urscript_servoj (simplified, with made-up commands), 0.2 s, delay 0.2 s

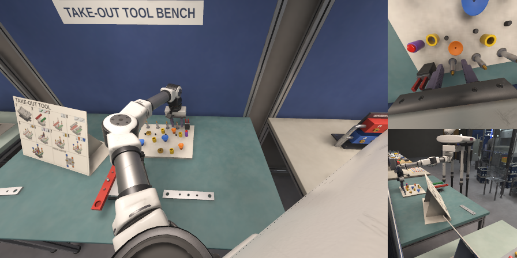R joints -5 94 105 59 79 79 -22, 844 -265 43, 0 0 -100, 52 86 0, 43. Torso joints 683. Base. Camera 241 -40 628, 62 -35 -70, -49 -87 0
servoj([-0.0874, 1.6351, 1.8323, 1.0369, 1.3806, 1.3754, -0.3804])
rq_move(156)
set_torso([0.683])
set_base([0.000, 0.000, 0.0000])

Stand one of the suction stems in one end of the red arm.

servoj([-0.0882, 1.6355, 1.8324, 1.0380, 1.3808, 1.3754, -0.3805])
rq_move(249)
